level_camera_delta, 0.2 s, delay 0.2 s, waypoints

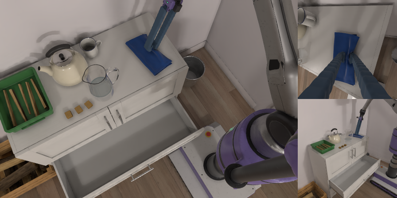R 23 1132 771, -33 91 -24, 74 41 53, 20. Camera 2021, 1 93 37, 100 -1 0

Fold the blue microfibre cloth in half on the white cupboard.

R504496505485500522500
